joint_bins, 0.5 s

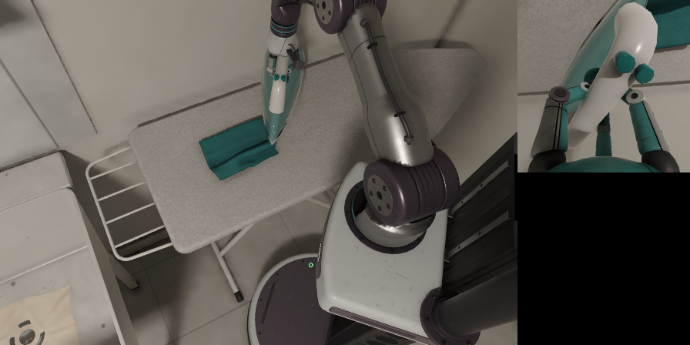R joints 51 58 70 54 -61, 346 -357 1042, -3 4 -100, 99 17 -2, 0, tips 0 -13 120, 5 3 122, -2 1 120. Torso joints 805. Camera 222 346 1782, 10 -49 -87, -95 -30 6

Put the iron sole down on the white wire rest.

101 116 155 110 225 59 128 128 128 128 128 128 128 128 128 128
